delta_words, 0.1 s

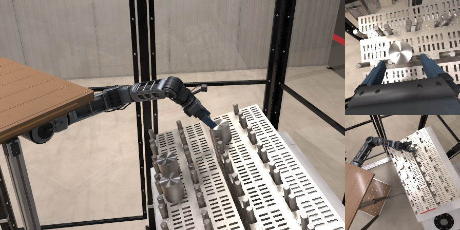R 149 749 1363, 69 72 10, 16 -1 -99, 94. Camera 2007, 0 47 88, 100 1 0

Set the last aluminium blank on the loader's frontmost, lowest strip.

R right 12 down 4 away 8 tipaway 0
